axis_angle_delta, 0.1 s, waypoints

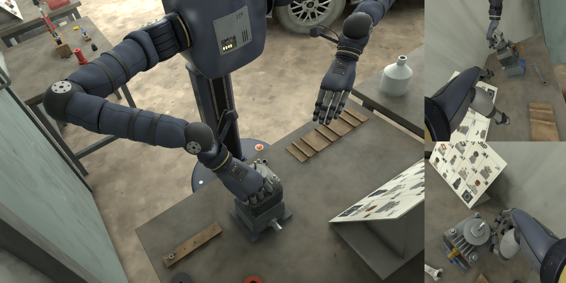R 522 -234 203, -5 13 -99, 93 36 0, 5, tips 15 32 106, 23 61 108, 6 44 72, -10 41 65, -21 40 57. L 440 76 248, 4 -19 -98, -47 87 -18, 96, tips 15 14 122, 21 -109 123, 4 -109 124, -13 -109 121, -28 -107 100. Base. Camera 896 -457 894, -63 25 -74, 52 84 -16

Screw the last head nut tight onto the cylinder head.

right position: 0.0 0.0 0.0; rotation: 0.11 0.41 -0.91 0.4; gripper: 0.1; thumb: -0.7 0.3 0.0; index: 0.5 -0.4 0.0; middle: 0.0 0.0 0.0; ring: 0.0 0.0 -0.1; little: 0.0 0.0 0.0
left position: 0.0 0.0 0.0; rotation: 0.68 0.37 0.63 0.4; thumb: 0.0 0.0 0.0; index: 0.0 0.0 0.0; ring: 0.0 0.0 0.0; little: 0.0 -0.1 0.0
base: 0.0 0.0 0.0
